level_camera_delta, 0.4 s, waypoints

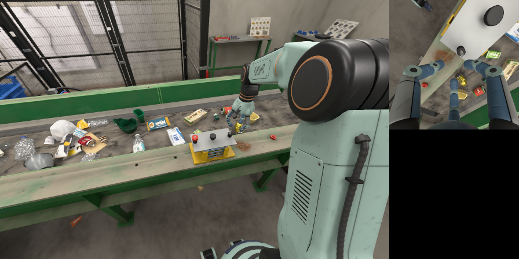R 210 469 497, 0 100 1, -38 -1 93, 44, tips 0 -30 147, 26 15 147, -26 15 147. Base. Camera 639, 0 71 70, 100 0 0

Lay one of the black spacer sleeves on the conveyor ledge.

R472509492499506500501t500500500i500500500m500500500 B499500500
